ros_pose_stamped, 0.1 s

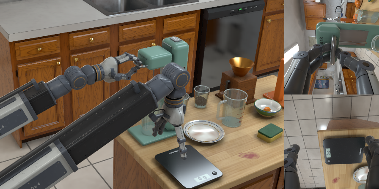R 684 -170 1081, 0 0 -100, 0 100 0, 126, tips 0 -75 146, 12 74 147, -12 74 147. L 742 148 1217, 100 0 0, 0 0 -100, 3, tips 0 13 145, 12 -7 146, -12 -7 146. Camera -49 -1140 1930, 47 74 -49, 85 -52 4
right_pose: {position: {x: 0.6835, y: -0.1703, z: 1.0809}, orientation: {x: 0.000, y: -1.000, z: 0.000, w: 0.001}}
right_gripper: {position: 0.1261}
right_thumb: {thumb_x: 0.0000, thumb_y: -0.0749, thumb_z: 0.1456}
right_index: {index_x: 0.0115, index_y: 0.0736, index_z: 0.1467}
right_middle: {middle_x: -0.0115, middle_y: 0.0736, middle_z: 0.1467}
left_pose: {position: {x: 0.7420, y: 0.1484, z: 1.2166}, orientation: {x: -0.501, y: 0.500, z: -0.500, w: 0.500}}
left_gripper: {position: 0.0032}
left_thumb: {thumb_x: 0.0000, thumb_y: 0.0133, thumb_z: 0.1454}
left_index: {index_x: 0.0115, index_y: -0.0070, index_z: 0.1458}
left_middle: {middle_x: -0.0115, middle_y: -0.0069, middle_z: 0.1458}

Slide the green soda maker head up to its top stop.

right_pose: {position: {x: 0.6830, y: -0.1702, z: 1.0813}, orientation: {x: 0.000, y: -1.000, z: 0.000, w: 0.001}}
left_pose: {position: {x: 0.7405, y: 0.1478, z: 1.2220}, orientation: {x: -0.500, y: 0.500, z: -0.499, w: 0.501}}
left_gripper: {position: 0.0000}
left_thumb: {thumb_x: 0.0000, thumb_y: -0.0131, thumb_z: 0.1309}
left_index: {index_x: 0.0115, index_y: 0.0116, index_z: 0.1363}
left_middle: {middle_x: -0.0115, middle_y: 0.0101, middle_z: 0.1368}
